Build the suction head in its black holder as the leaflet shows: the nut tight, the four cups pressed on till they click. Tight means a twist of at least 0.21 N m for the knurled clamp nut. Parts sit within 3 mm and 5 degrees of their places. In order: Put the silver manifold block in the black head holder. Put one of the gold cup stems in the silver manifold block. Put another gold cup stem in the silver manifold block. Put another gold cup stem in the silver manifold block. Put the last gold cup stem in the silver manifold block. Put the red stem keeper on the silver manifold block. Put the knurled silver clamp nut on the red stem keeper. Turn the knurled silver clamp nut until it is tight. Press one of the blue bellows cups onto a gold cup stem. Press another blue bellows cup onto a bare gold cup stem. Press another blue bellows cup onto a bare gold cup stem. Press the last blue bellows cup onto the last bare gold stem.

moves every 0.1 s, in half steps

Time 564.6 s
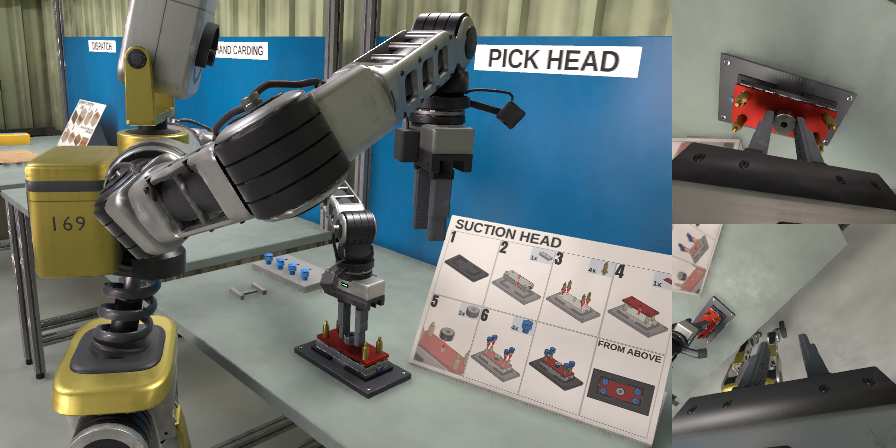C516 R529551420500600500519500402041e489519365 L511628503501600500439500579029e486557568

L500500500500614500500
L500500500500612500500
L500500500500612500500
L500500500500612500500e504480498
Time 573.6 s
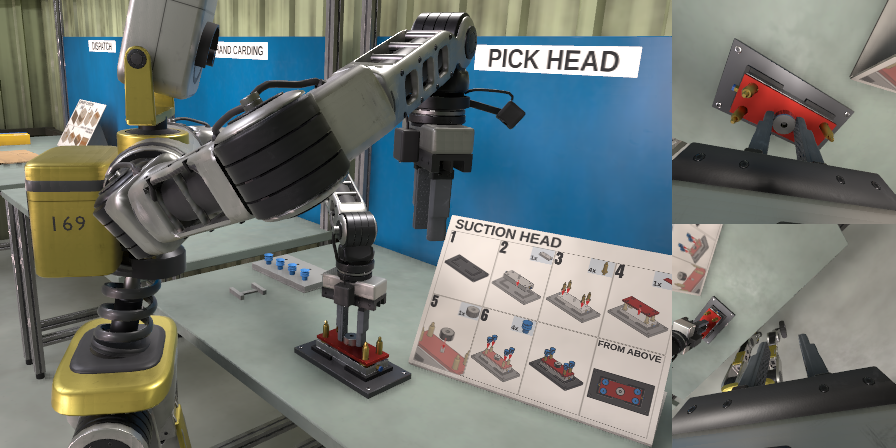C516 R529550420500600500519500402041e489519365 L511629502500600500578500438029e488549566

L502500502500612498500
L502500502500614498500
L502500502500614500500
L502500502500612500500
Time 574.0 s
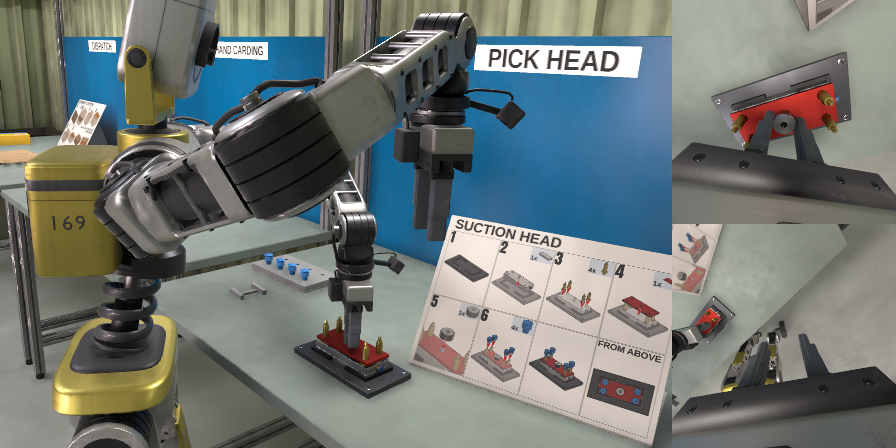C516 R529551420500600500519500402041e489519364 L511629503500600500507500400029e489547566

L502500502500612498500e504486494
L502500500500612498500
L502500500500612500500
L502500500500606500500
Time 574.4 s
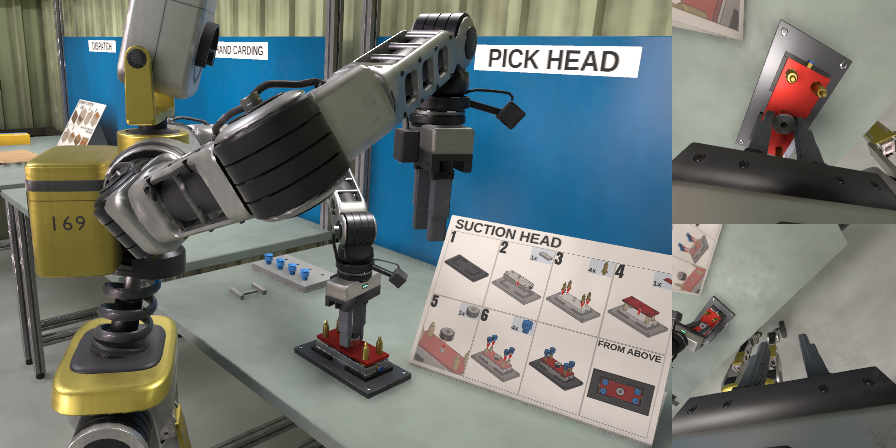C516 R529551420500600500519500402041e489519365 L511629503500600500431500427029e489545565

L502500500500568500500
hold
hold
hold
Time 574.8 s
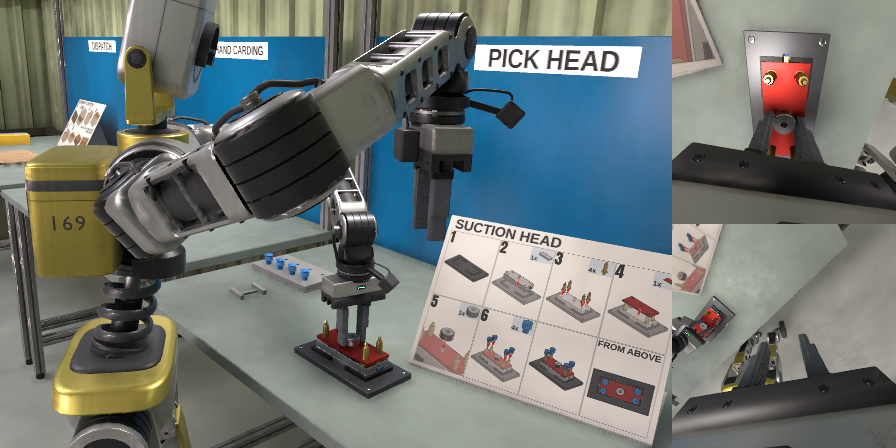C516 R529550420500600500519500402041e489519365 L511629503500600500413500451029e489545565

L502500500500500500515
L502500500500500500509
L500500500
hold
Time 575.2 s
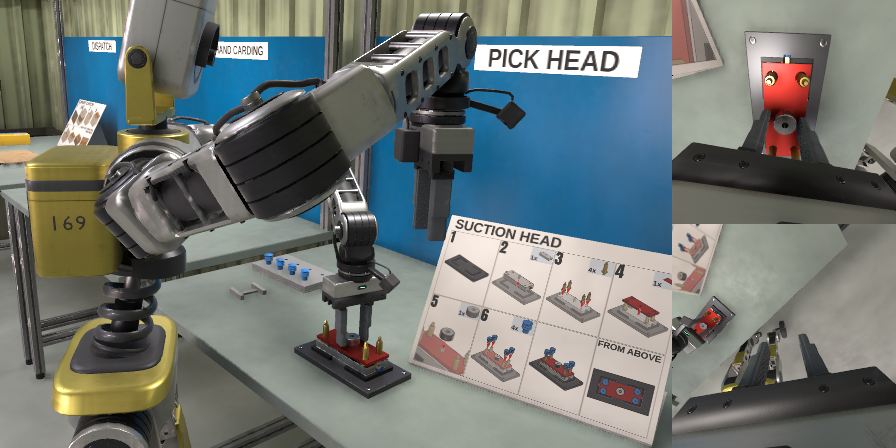C516 R529551420500600500519500402041e489519365 L512629503500600500413500451038e489545565

L498500500500474500500
L500500500500430500500
L500500500500400500500
L500500500500390500500e500502500
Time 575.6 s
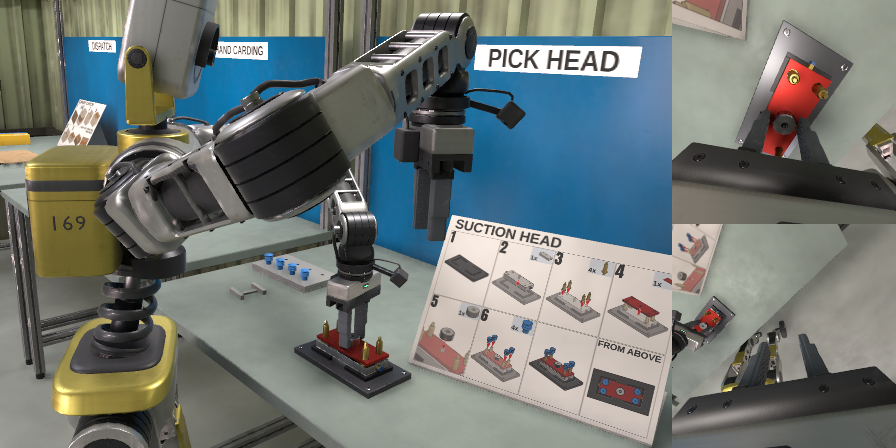C516 R529551420500600500519500402041e489519365 L512629503500600500450500414038e489546565

L500500500500388500500
L500500500500388500500
L500502500500386500500
L500500500500386500500
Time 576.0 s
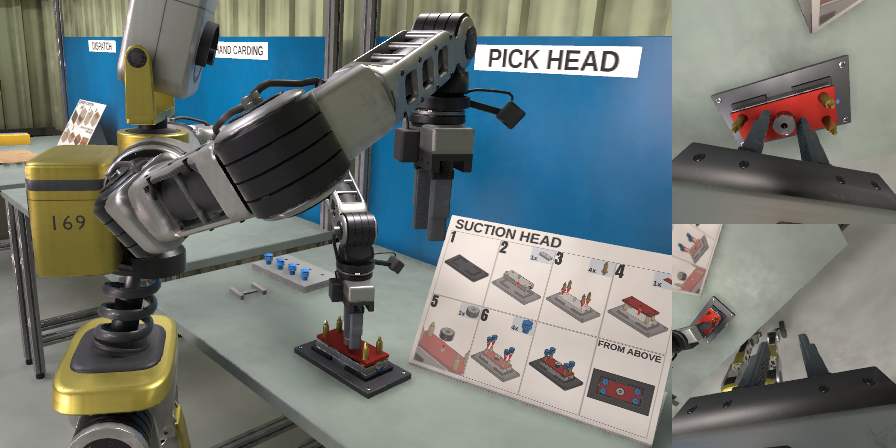C516 R529551420500600500519500402041e489519364 L511629503500600500530500405038e489547566

L500500500500388500500
L500500500500388500500e498506504
L500500500500388500500
L500500500500388500500
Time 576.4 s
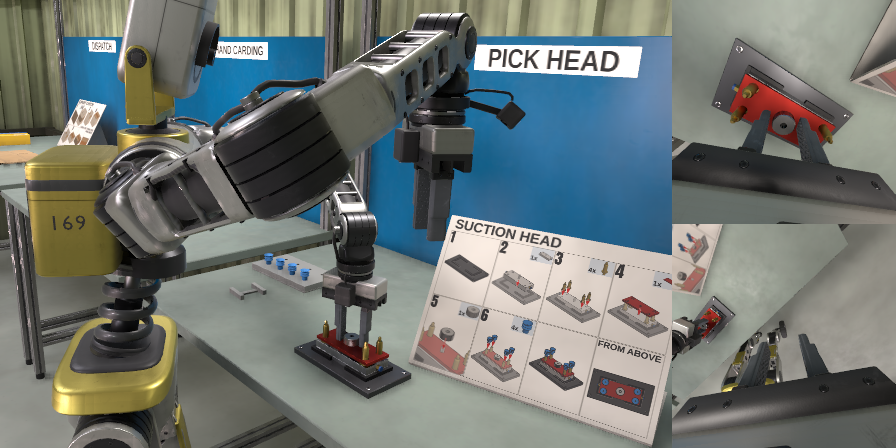C516 R529551420500600500519500402041e489519364 L512629503500600500590500457038e488549566

L500500500500388500500
L500500500500388500500e498506504
L500500500500388500500
L500500500500388500500
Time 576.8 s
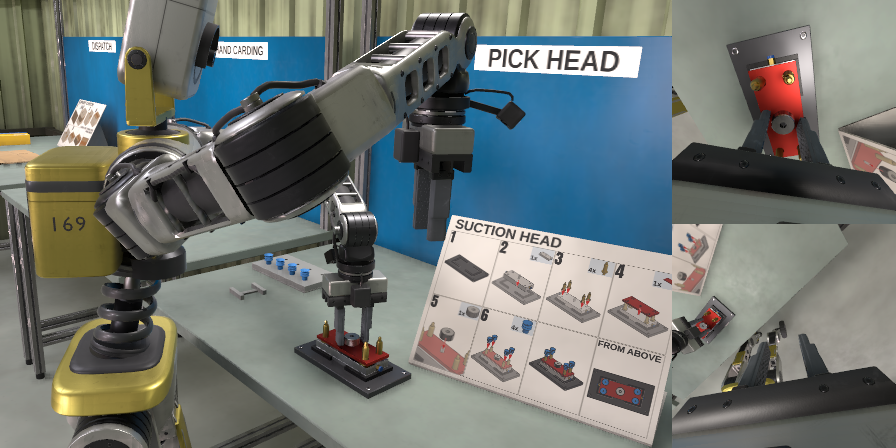C516 R529551420500600500519500402041e489519365 L512629503500600500593500538038e488551567

L500500500500388500500
L500500500500386500500
L500500500500386500500
L500500500500388500500e498506502
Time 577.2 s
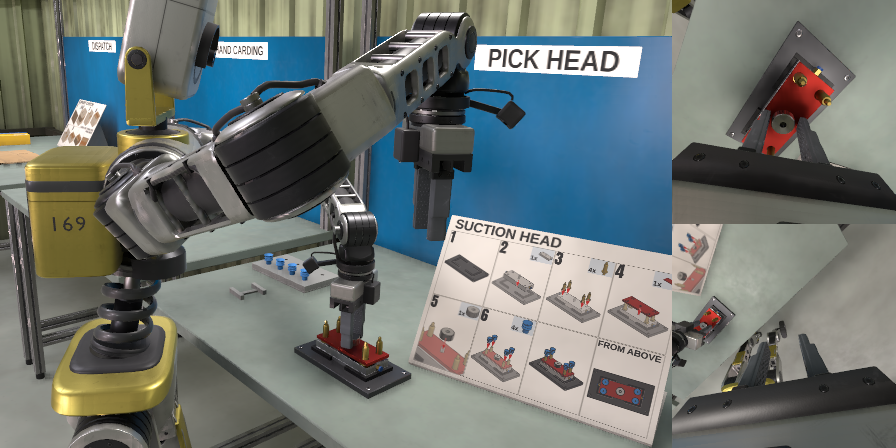C516 R529550420500600500519500402041e489519365 L512629503500600500534500594038e487554568

L500500500500388500500
L500500500500388500500
L500502500500388500500
L500500500500388500500
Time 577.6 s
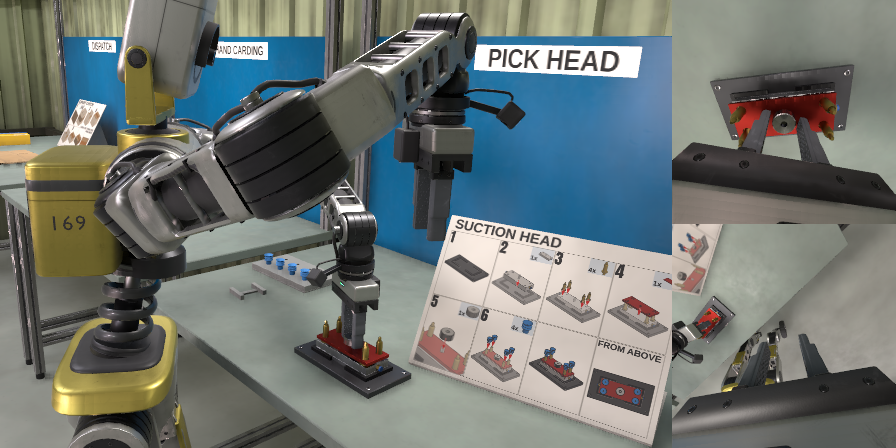C516 R529551420500600500519500402041e489519364 L512629503500600500455501589038e486556568

L498500500500388500500e498510500
L500500500502388500500
L500500500500388500500
L500500500500388500500
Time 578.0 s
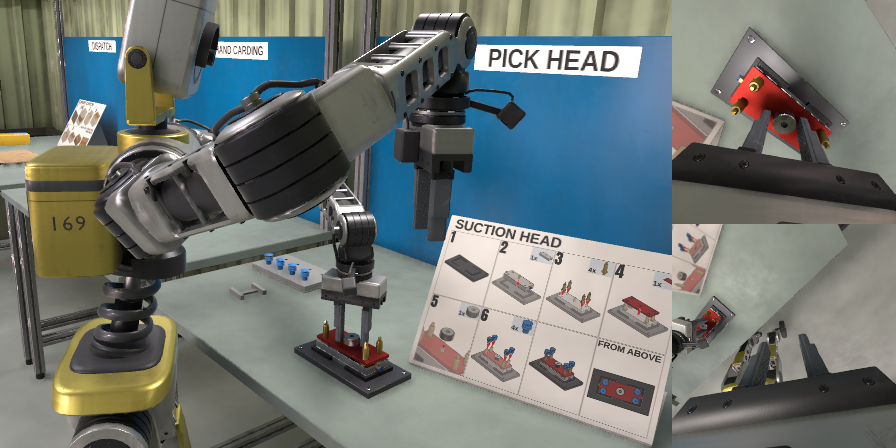C516 R529551420500600500519500402041e489519365 L511629503500600500404500527038e485559569

L500500500500412500500
L500500500500456500500
L500500500500488500500
hold
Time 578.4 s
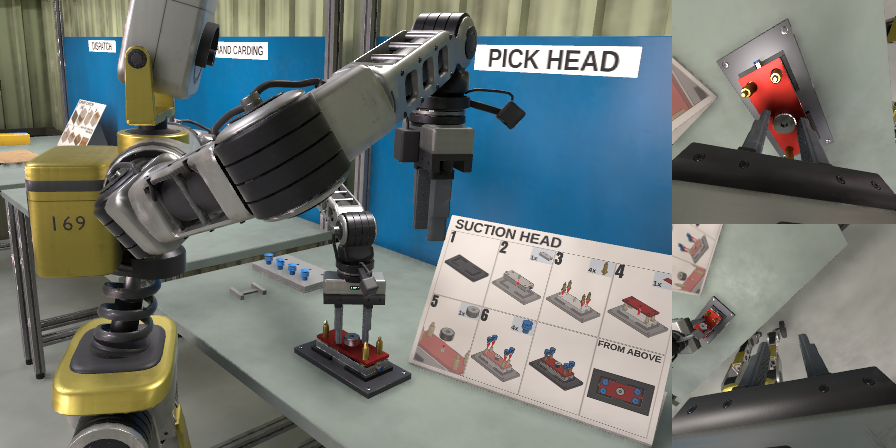C516 R529551420500600500519500402041e489519365 L511629503500600500400500497038e485561569

hold
L500500500500500500462
hold
hold
hold
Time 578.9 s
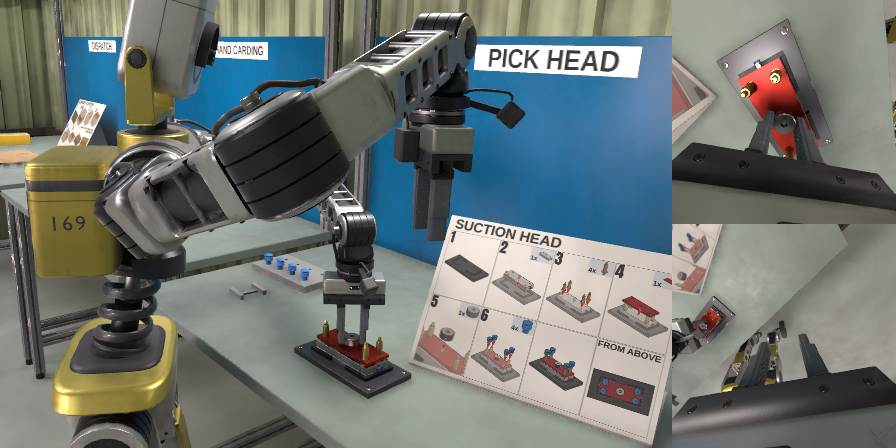C516 R529551420500600500519500402041e489519365 L511629503500600500400500497029e485561569

L500500500500526500500
L500500500500570500500e504484500
L500500500500600500500
L500500500500610500500
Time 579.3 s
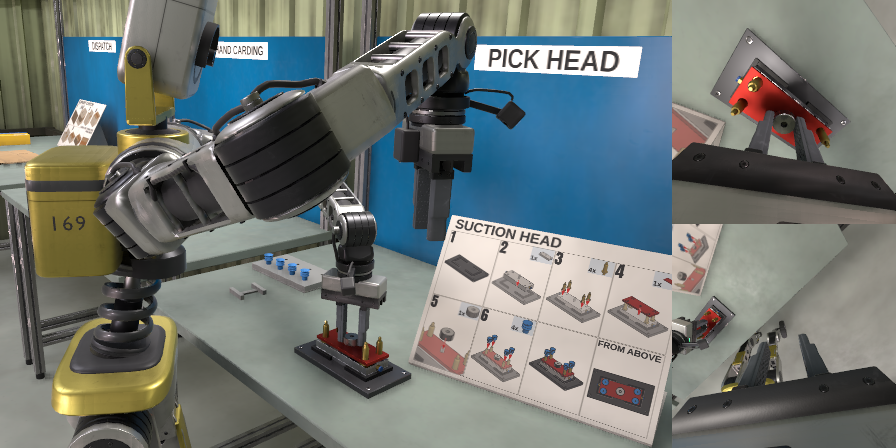C516 R529551420500600500519500402041e489519365 L511629503500600500412500548029e486559569

L500500500500612500500
L500500500500612500500
L500500500500612500500e506482494
L500500500500614500500
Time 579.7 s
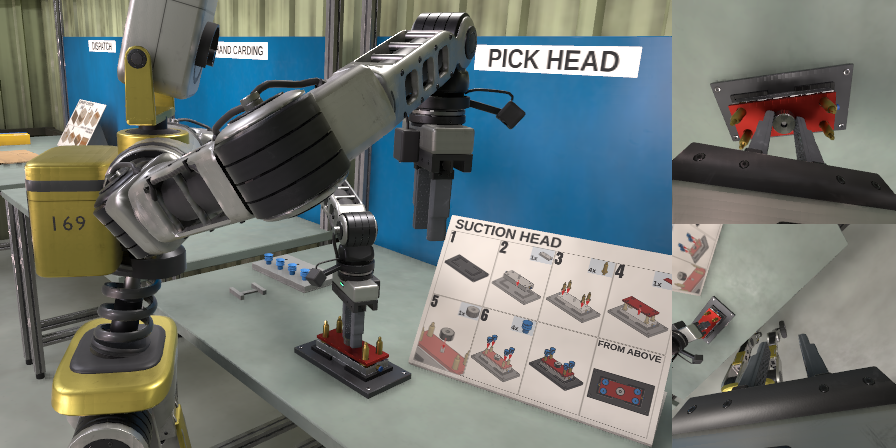C516 R529551420500600500519500402041e489519365 L512629503500600500466500594029e486556568

L500500500500614500500
L500500502502612500500
L500500502500612500500
L500500502500612500500
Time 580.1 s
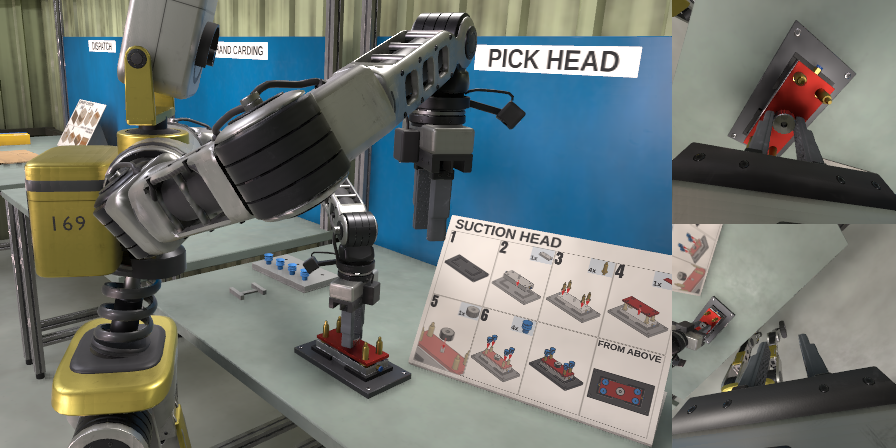C516 R529551420500600500519500402041e489519364 L511629502500600500555500583029e487554568

L500500502500612500500e504484496
L500500502500612500500
L500500502500614498500
L500500502500614498500
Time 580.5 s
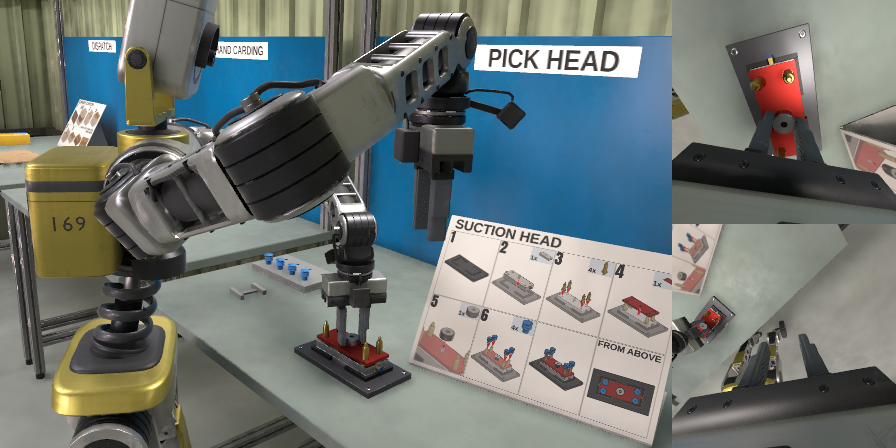C516 R529551420500600500519500402041e489519365 L511629502500600499599500515028e488551567

L500500502502612500500
L502500502502612500500e504486494
L502500502500612500500
L502500502500612500500
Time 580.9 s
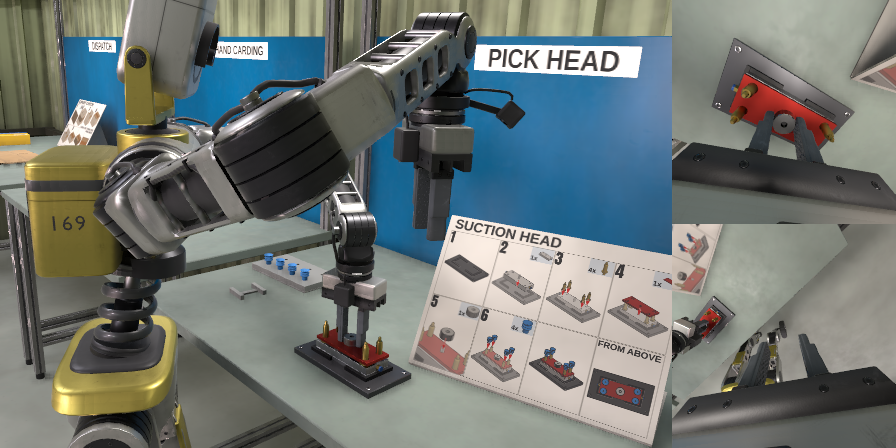C516 R529550420500600500519500402041e489519365 L511629502500600500578500438028e488549566

L502500502500612500500
L502500502500612498500e502484498
L502500502500612498500
L502500502500614500500
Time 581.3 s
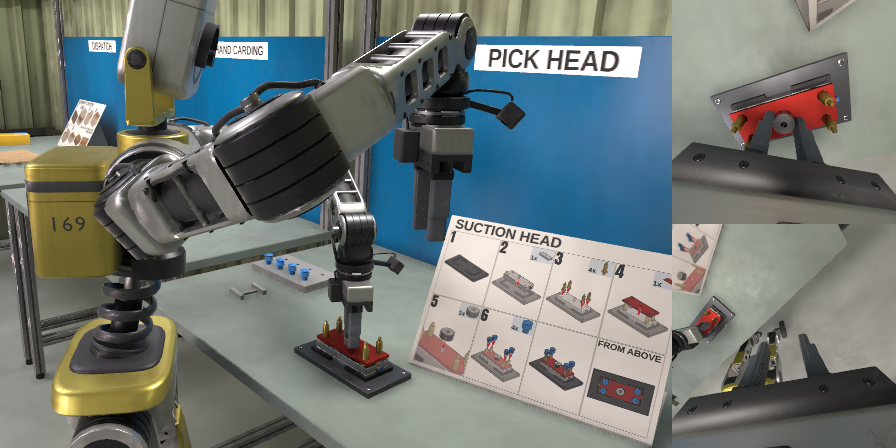C516 R529551420500600500519500402041e489519365 L511629503500600500507500400028e489546566

L502500502502614500500
L502502500502612500500
L502502500500612500500
L502502500500612498500
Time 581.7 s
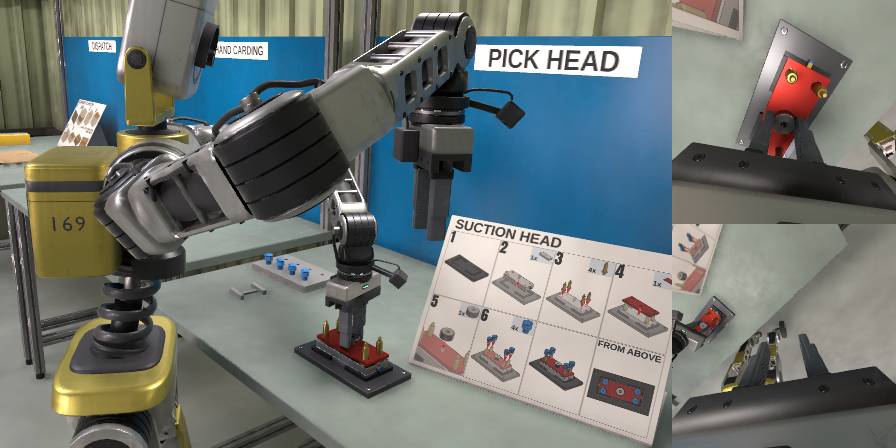C516 R528550420500600500519500402041e489519365 L511629503500600500431500427028e489546565

L502502500500588498500
L502500500500544500500
hold
hold
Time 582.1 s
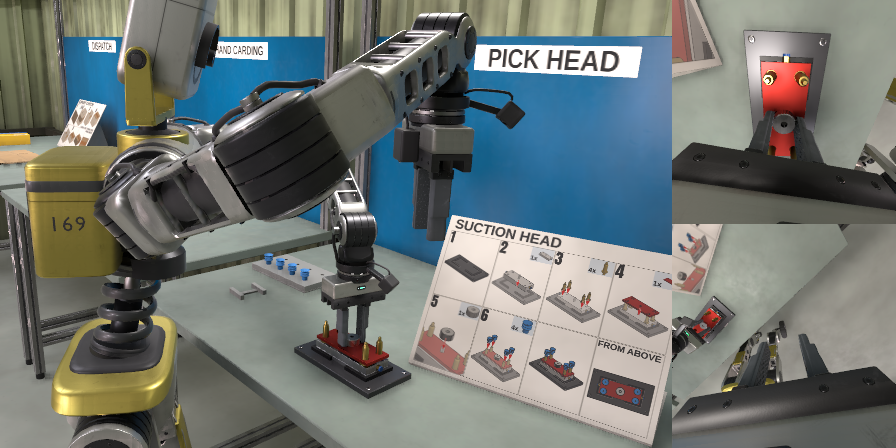C516 R529551420500600500519500402041e489519365 L511629503500600500413500451028e489545565

hold
L502500500500500500515
L502500500500500500510
hold
hold
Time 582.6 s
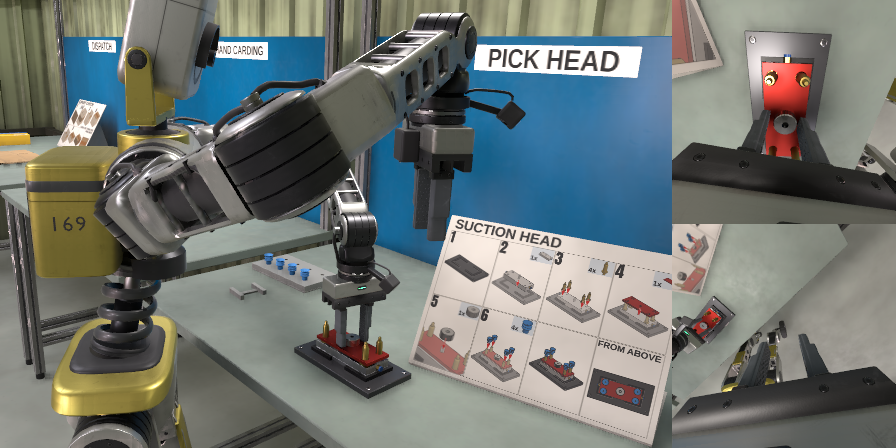C516 R529551420500600500519500402041e489519365 L512629503500600500413500451038e489545565

L498500500500474500500e500496500
L498500500500432500500
L500500500500400500500
L500502500500388500500
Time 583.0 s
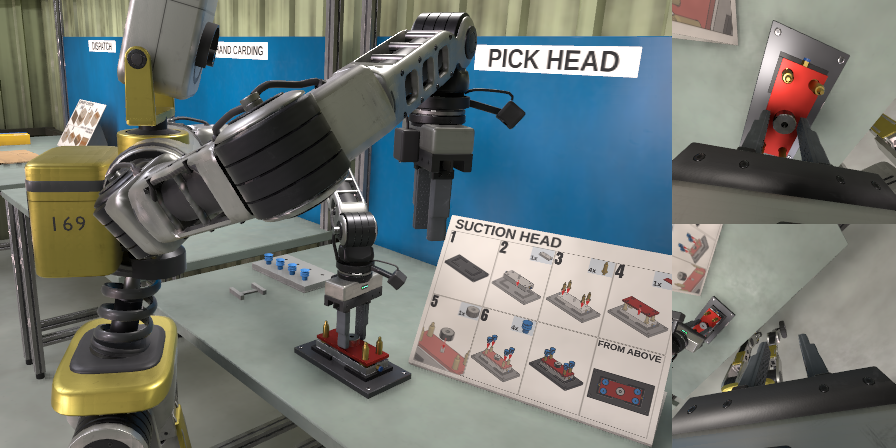C516 R529551420500600500519500402041e489519365 L511629503500600500441500419038e489545565

L500500500500388500500
L500500500500388500500e500502500
L500500500500388500500
L500500500500388500500
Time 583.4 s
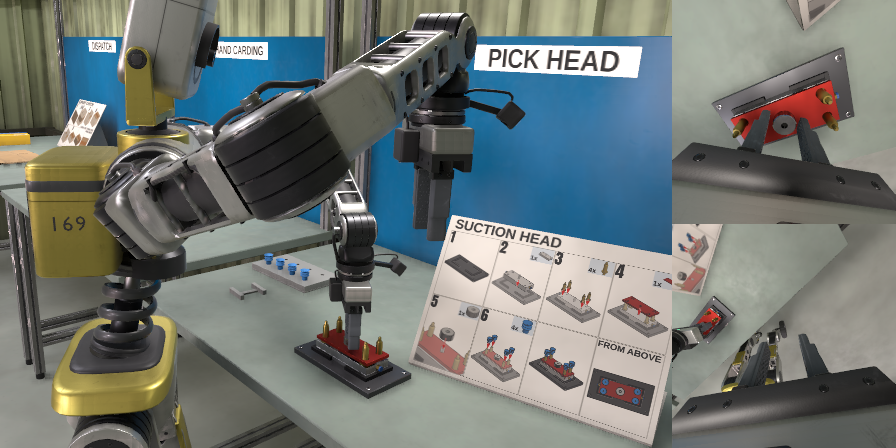C516 R529551420500600500519500402041e489519365 L512629503500600500520500402038e489547565

L500500500500388500500
L500500500500386500500
L500500500500386500500
L500500500500388500500
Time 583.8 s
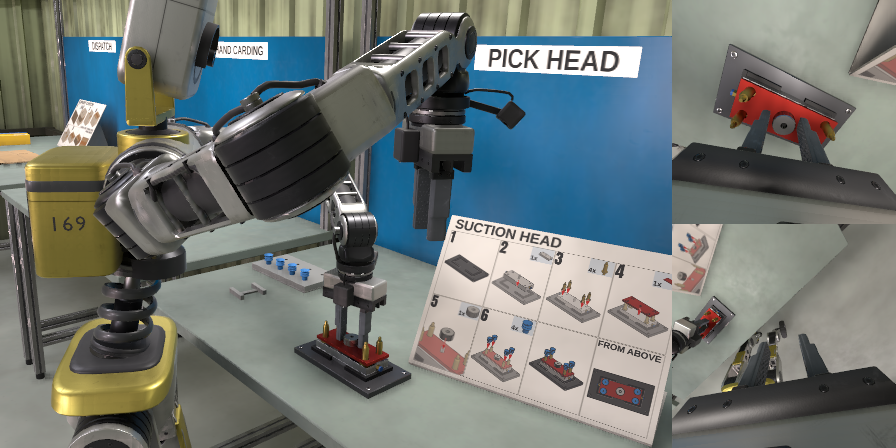C516 R529551420500600500519500402041e489519365 L511629503500600500586500449038e488549566

L500500500500388500500e498504504
L500500500500388498500
L500500500500388498500
L500500500500388500500
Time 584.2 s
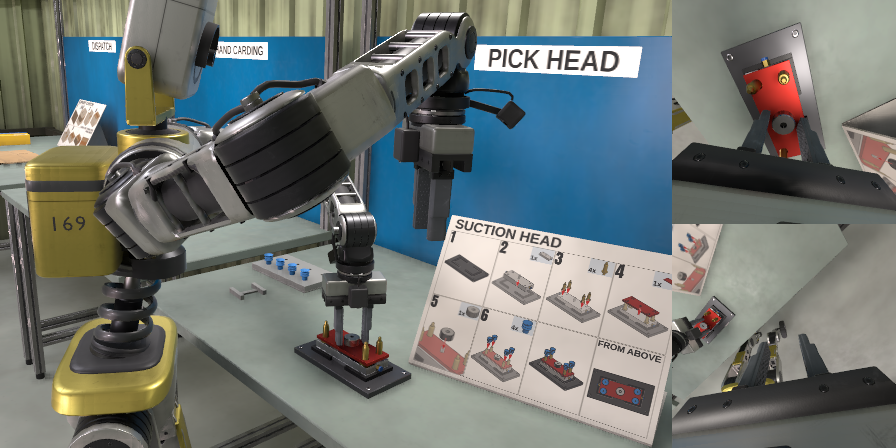C516 R529551420500600500519500402041e489519365 L511629503500600500596500528038e488551567

L500500500500388500500
L500500500500388500500
L500500500500388500500e498508502
L500502500500386500500
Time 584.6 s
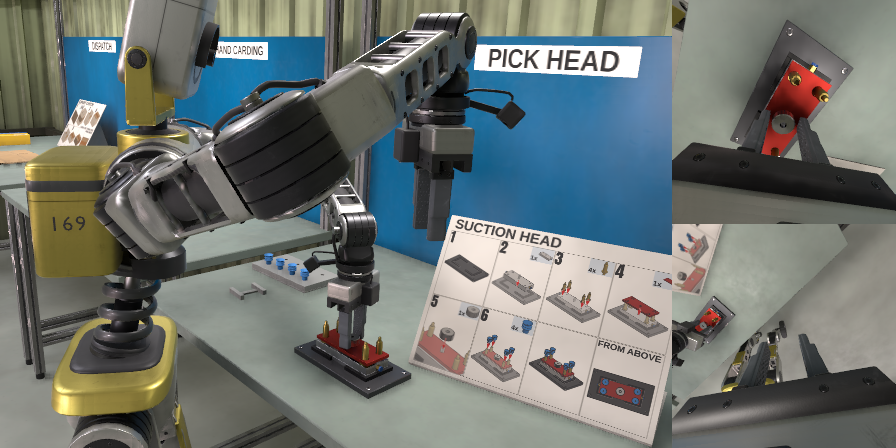C516 R529551420500600500519500402041e489519365 L511629503500600500545500590038e487554568

L500500498500388500500
L500500500500388500500
L500500500500388500500e498510500
L500500500500388500500
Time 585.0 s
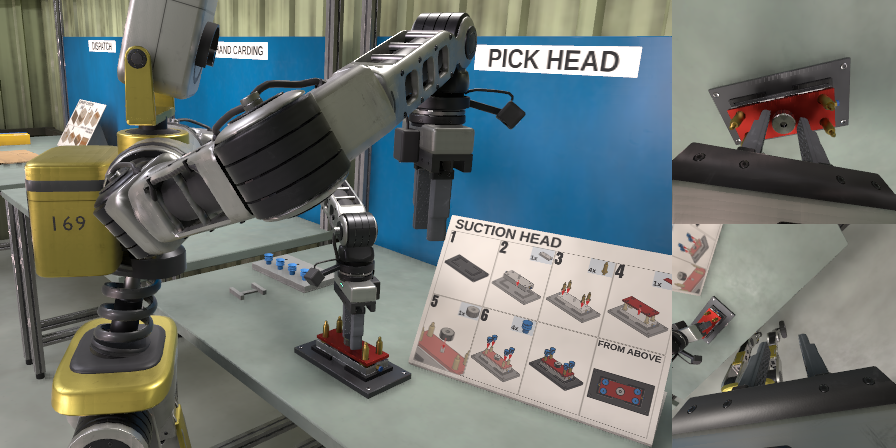C516 R529551420500600500519500402041e489519364 L512629503500600500464500593038e486556568

L500500500500388500500
L500502500500386500500
L500500500500386500500
L500500500500388500500e496510504
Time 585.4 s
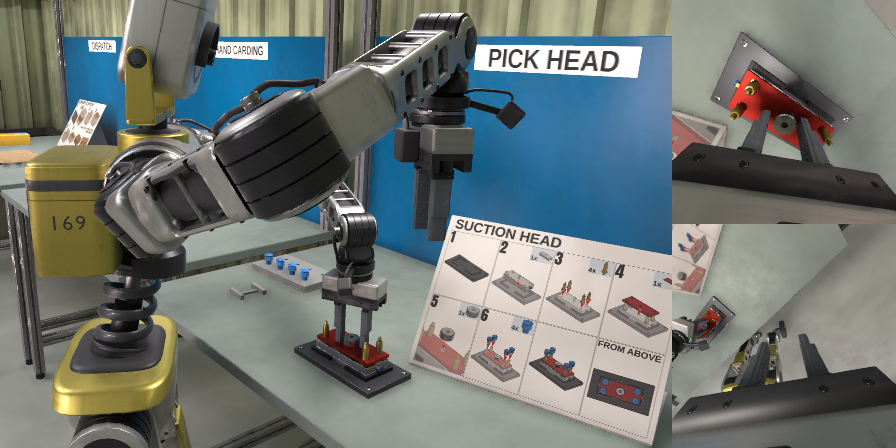C516 R529551420500600500519500402041e489519364 L512629503500600500407500536038e485560568

L500500500500414500500
L500500500500456500500
hold
hold
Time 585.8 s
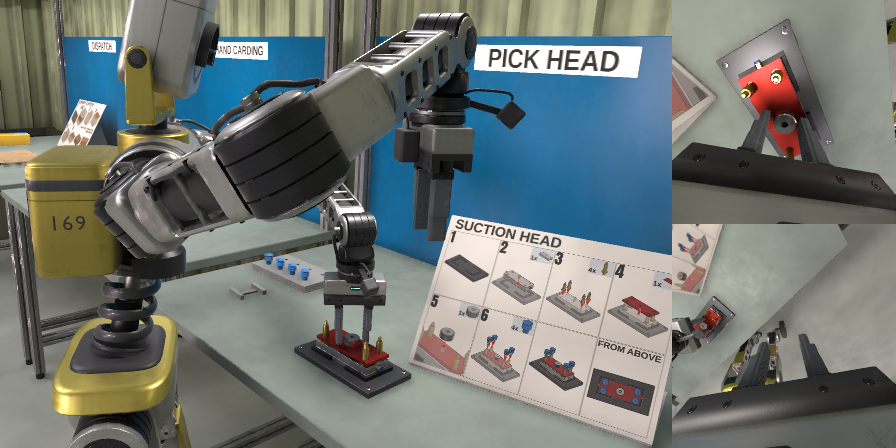C516 R529551420500600500519500402041e489519364 L512629503500600500400500497038e485561569

hold
L500500500500502500462
hold
L500500500500500500500
